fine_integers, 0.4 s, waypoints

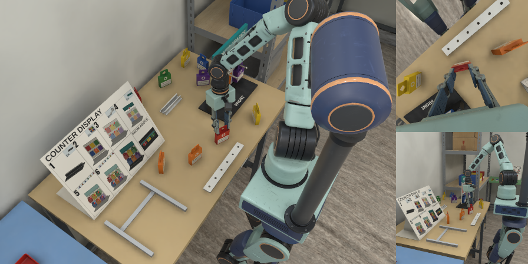R 337 -138 909, -14 6 -99, 40 92 0, 39. Base. Camera -75 672 2018, 34 -52 -79, -84 -55 0
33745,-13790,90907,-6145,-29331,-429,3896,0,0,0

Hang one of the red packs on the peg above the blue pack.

33596,-13295,93270,-7797,-29020,-466,3137,-3,5,0
